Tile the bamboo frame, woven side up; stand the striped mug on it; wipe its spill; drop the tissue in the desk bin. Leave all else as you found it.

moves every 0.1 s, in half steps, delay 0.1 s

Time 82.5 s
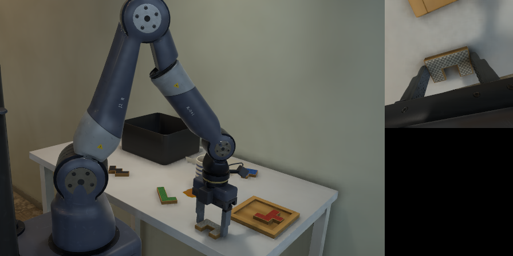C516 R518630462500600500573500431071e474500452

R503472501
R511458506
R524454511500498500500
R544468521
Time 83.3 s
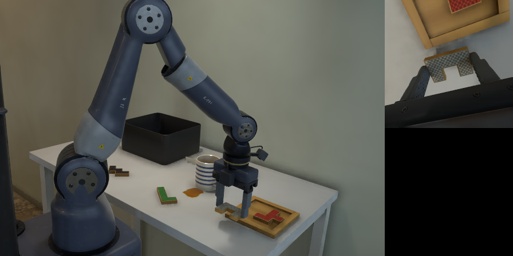C516 R533620469499600500574500432071e475501453

R570500531
R569500534499498498500
R569500534499498498500
R569500534
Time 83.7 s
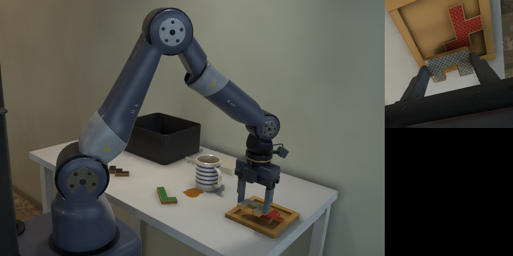C516 R549621477500600500575500434071e486506457

R569500534502498499500
R563504532
R554510525500498500500
R534518514
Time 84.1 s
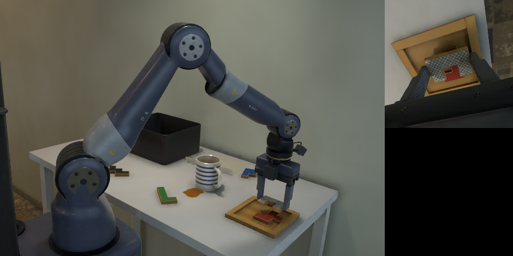C516 R563621483500600500575500434071e496514461

R514522507501498497500
R503514503
hold
hold
